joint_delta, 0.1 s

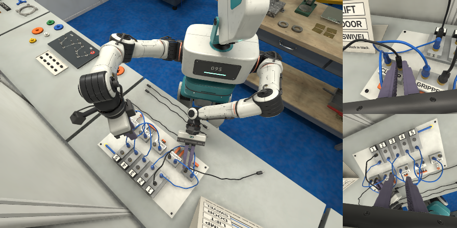R joints 128 27 -108 47 -60 114 81, 528 -272 1215, -5 7 -100, -86 -51 0, 27. L joints 108 -9 -125 101 -132 74 -53, 535 -55 918, 80 1 -60, 1 -100 0, 13. Torso joints 352. Base. Camera 737 -93 1767, -48 -9 -87, -19 98 0

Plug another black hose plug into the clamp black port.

R498498500495499501497500 L494498497494500496499488 B500500500
